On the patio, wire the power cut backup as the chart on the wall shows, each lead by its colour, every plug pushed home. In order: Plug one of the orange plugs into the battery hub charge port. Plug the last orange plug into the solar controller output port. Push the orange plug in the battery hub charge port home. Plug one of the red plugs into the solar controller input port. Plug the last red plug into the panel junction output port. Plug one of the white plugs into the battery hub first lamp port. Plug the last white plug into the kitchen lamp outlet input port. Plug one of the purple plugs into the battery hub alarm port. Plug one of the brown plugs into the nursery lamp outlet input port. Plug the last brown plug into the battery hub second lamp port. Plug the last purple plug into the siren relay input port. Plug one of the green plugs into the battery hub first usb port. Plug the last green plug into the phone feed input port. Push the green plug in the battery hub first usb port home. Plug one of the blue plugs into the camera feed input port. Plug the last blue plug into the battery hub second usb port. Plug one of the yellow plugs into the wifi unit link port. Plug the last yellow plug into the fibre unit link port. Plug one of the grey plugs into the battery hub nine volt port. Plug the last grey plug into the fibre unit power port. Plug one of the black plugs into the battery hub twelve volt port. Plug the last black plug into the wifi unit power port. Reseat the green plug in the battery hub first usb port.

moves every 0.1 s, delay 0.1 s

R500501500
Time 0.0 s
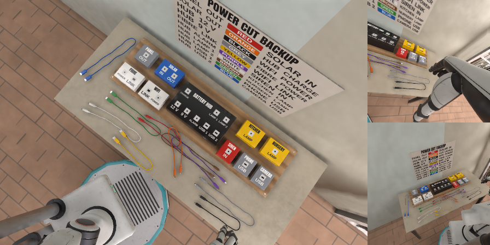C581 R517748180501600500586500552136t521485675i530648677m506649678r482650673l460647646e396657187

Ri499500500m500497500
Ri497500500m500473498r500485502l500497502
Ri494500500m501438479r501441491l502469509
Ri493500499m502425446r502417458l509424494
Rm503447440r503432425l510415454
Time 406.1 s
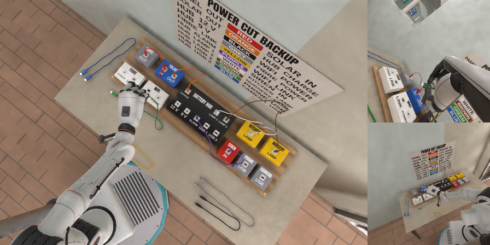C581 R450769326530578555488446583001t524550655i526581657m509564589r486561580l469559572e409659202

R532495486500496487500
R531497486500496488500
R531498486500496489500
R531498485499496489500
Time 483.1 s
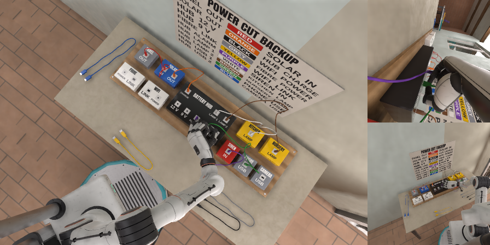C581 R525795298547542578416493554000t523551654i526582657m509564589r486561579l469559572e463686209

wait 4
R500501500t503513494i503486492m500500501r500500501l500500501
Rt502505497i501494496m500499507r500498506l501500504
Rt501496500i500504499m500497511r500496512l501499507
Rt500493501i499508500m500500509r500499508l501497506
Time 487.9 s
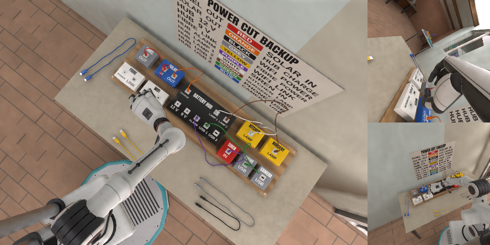C581 R453778321497586552420467550010t524544655i525589657m509561605r486557594l470555584e430667217

R460507522489498508500
R462507522490499507500
R464506522491499506500
R463506522490499506500
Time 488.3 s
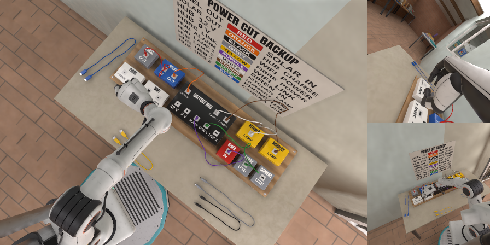C581 R435781330487593535422468554010t524544655i525589657m509561605r486557594l470555584e427670225

R462508522490500506500
R460510522489501505500
R460513521489502505500
R462516519490502505500
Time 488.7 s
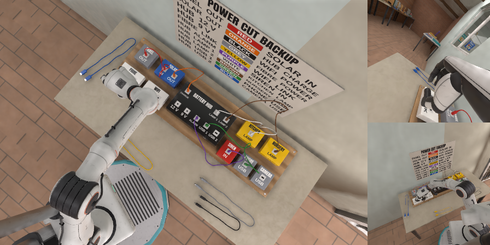C581 R418784340479596519424472559010t524544655i525589657m509561605r486557594l470555584e424675234

R464519517490503504500
R465520516489503503500
R463522516489504503500
R463523517490505503500
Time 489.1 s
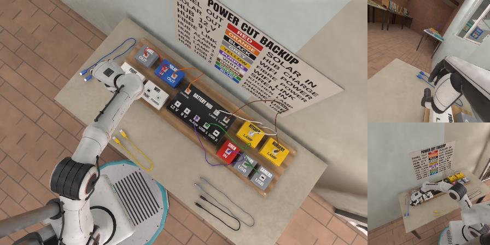C581 R401792347474596502428479566010t524544655i525589657m509561605r486557594l470555584e420682245

R463524517490505502500
R465523516491505502500
R470520514493504502500
R477516510495503501500
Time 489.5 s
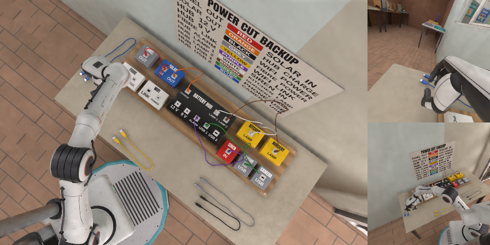C581 R385801354470595487433489574010t524544655i525589657m509561605r486557594l470555584e414692255

R485510507497503500500
R492505504499502500500
hold
hold
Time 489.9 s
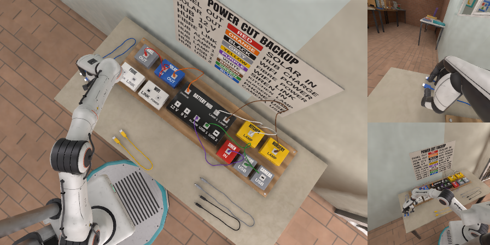C581 R377806357469593481436494576010t524544655i525589657m509561605r486557594l470555584e411697259

R501500499
hold
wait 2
R501499499
hold
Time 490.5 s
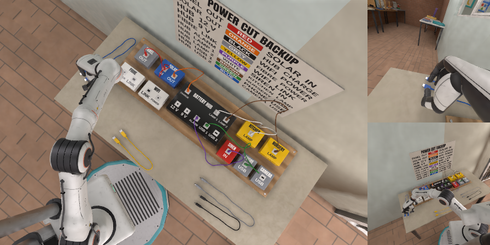C581 R377806357469593482436493577010t524544655i525589657m509561605r486557594l470555584e411697259

hold
hold
R500501499
R500503500
R499506502
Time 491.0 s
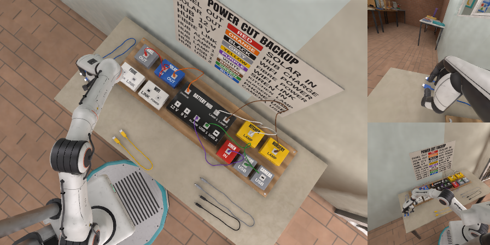C581 R377806357469593482436493577010t524544655i525589657m509561605r486557594l470555584e411697259

R498508503
R498509504
R498511504
R498511504
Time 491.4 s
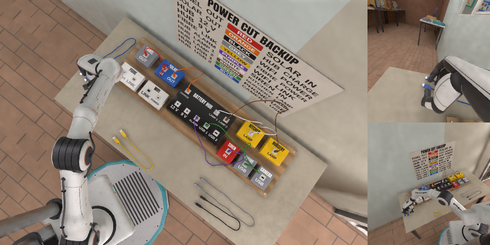C581 R377809358469593482436493576010t524544655i525589657m509561605r486557594l470555584e411699261

R498512504
R498512505
R498511505500499500500
R498510504
